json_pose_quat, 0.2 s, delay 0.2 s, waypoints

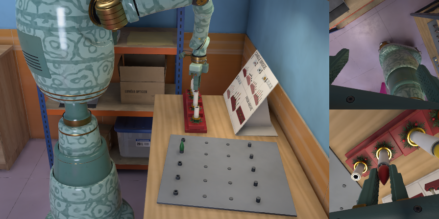R 430 -334 179, 0 0 -100, 93 37 0, 18. L 398 262 271, 1 0 -100, 0 -100 0, 110. Base. Camera -767 -1257 849, 65 60 -47, 69 -72 1
{"right": {"position": [0.430, -0.334, 0.179], "rotation": [0.000, 0.563, 0.826, 0.001], "gripper": 0.018}, "left": {"position": [0.398, 0.262, 0.271], "rotation": [0.000, 1.000, 0.000, 0.003], "gripper": 0.110}, "base": [0.000, 0.000, 0.000]}

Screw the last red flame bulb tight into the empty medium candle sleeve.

{"right": {"position": [0.430, -0.333, 0.179], "rotation": [0.000, 0.674, 0.739, 0.002], "gripper": 0.027}, "left": {"rotation": [0.000, 1.000, 0.000, 0.000]}}
